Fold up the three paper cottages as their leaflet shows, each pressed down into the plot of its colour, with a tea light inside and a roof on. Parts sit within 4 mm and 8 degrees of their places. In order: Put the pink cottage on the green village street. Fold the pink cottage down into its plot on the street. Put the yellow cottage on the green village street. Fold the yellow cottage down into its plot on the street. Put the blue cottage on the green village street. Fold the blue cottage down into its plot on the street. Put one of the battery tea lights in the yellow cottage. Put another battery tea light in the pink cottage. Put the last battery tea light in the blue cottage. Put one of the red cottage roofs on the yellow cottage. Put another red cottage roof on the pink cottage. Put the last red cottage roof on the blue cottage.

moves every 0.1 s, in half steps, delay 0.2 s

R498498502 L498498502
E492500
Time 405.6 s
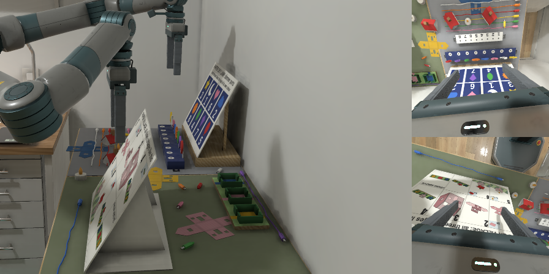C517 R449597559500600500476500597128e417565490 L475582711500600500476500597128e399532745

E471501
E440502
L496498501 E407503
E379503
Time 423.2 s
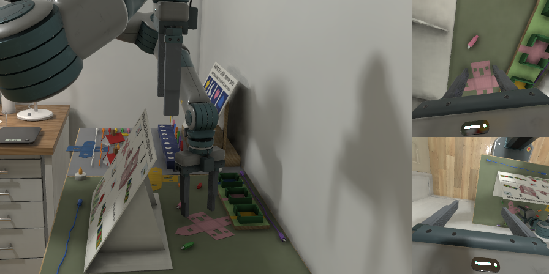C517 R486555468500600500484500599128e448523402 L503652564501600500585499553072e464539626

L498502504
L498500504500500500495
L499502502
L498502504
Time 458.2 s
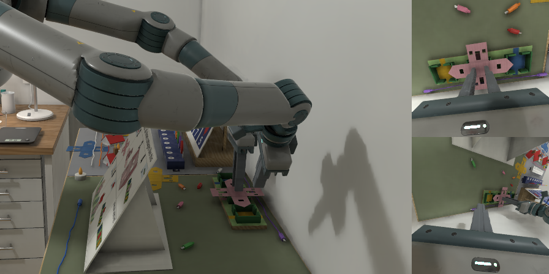C517 R535608512493582557490443581000e468540428 L531645592500600500486500599025e464538629

hold
L497498503500500500497
hold
L496498500500500500497
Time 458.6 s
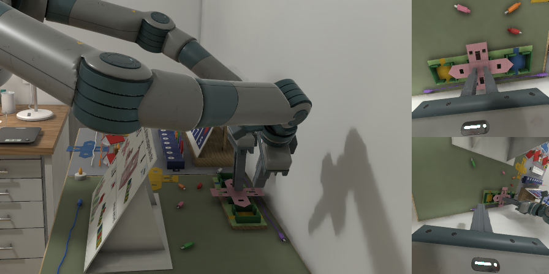C517 R535608512493582557490443581000e468540428 L531645591500600500486500599019e464537629

hold
L497498501498500499497
hold
L497500501
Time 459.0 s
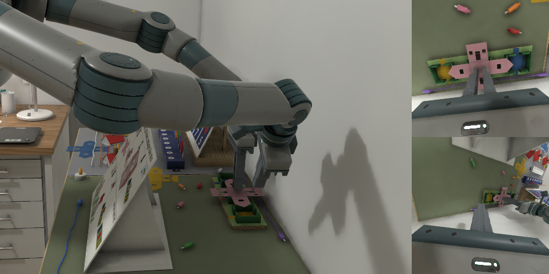C517 R535608512493582557490443581000e468540428 L530645591500600500486500599013e464538629

L497502501
L497504501
L497504501
L498506499
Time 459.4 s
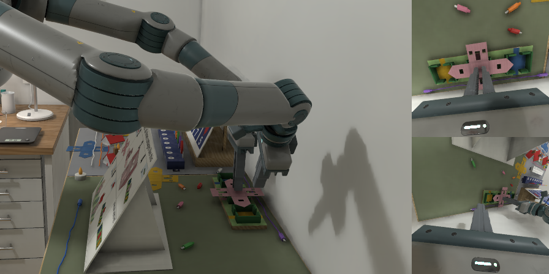C517 R535608512493582557490443581000e468540428 L531645592500600500486500599010e464538629

L500506500501502498500
L500506500
L497506501
L495508502
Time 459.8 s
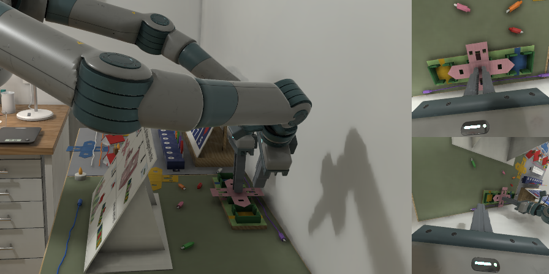C517 R535608512493582557490443581000e468540428 L531646591500600500487500599010e464539628

L495508502
L497510503
L497512503
L497514503
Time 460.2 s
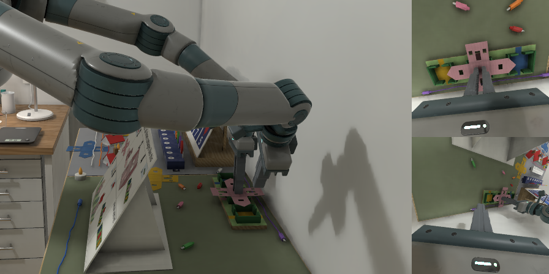C517 R535608512493582557490443581000e468540428 L531647591501600500487500599010e464540628

L495514502
L495514502
L497500501
L497498503
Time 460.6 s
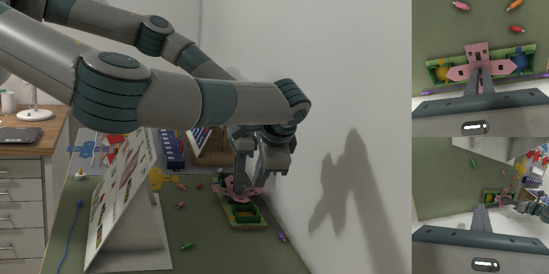C517 R534608512493582557490443581000e468540428 L531648591501600500487500599010e464540627

hold
hold
hold
hold
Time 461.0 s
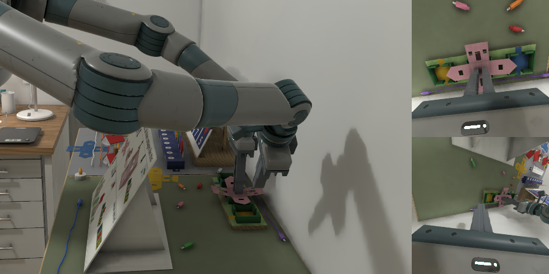C517 R535608512493582557490443581000e468540428 L531648591500600500487500599010e464540627

hold
hold
L495502502
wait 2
L495504502
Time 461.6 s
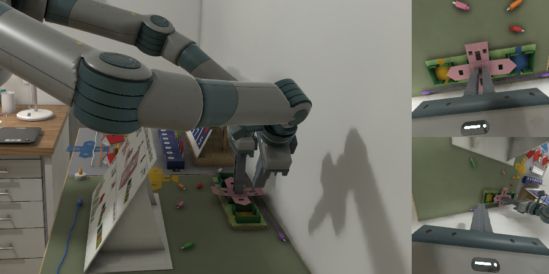C517 R535608512493582557490443581000e468540428 L531647591501600500487500599010e464540627

L494506504
L494510504
L494512504
L494514504
L494514504
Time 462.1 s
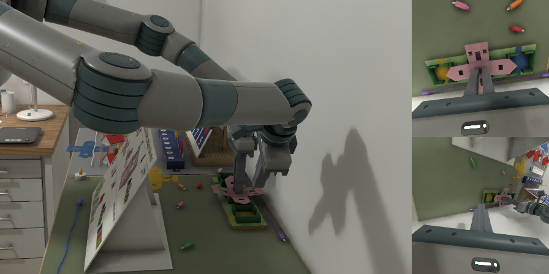C517 R534608512493582557490443581000e468540428 L531648591501600500487500599010e464540627

L494516504499498502500
L493518506
L493520506
hold
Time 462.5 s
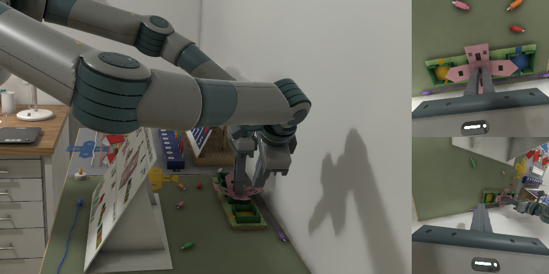C517 R534608512493582557490443581000e468540428 L531648591501600500487500599010e463541627

L492516503
L491514505
hold
hold
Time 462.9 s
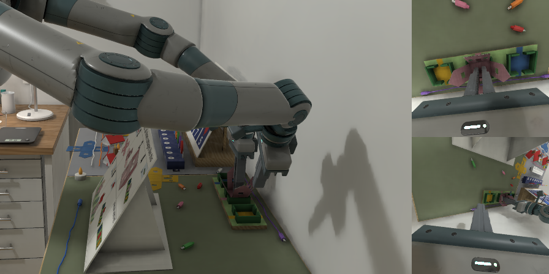C517 R534608512493582557490443581000e468540428 L531649591500600499487501599010e463541627

hold
hold
hold
hold
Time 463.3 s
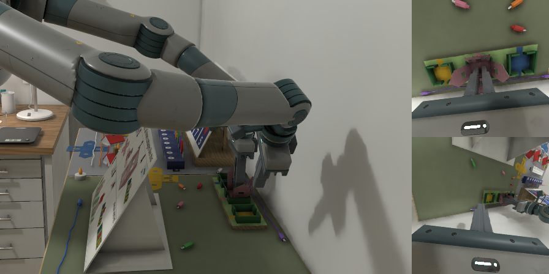C517 R534608512493582557490443581000e468540428 L531649591501600499487501599010e463541627

hold
hold
hold
hold
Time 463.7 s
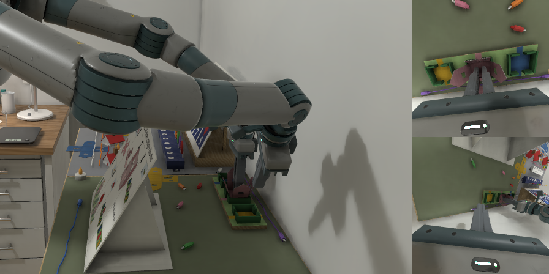C517 R534608512493582557490443581000e468540428 L531649591501600499487501599010e463542627

hold
hold
hold
hold
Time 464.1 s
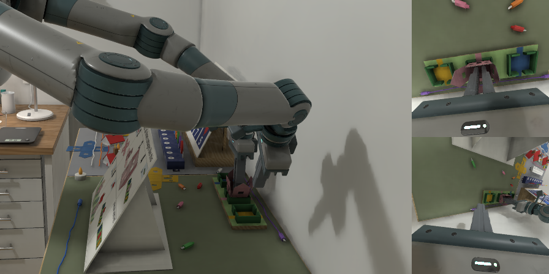C517 R535608512493582557490443581000e468540428 L531649591501600499487501599010e463542627

hold
hold
hold
hold
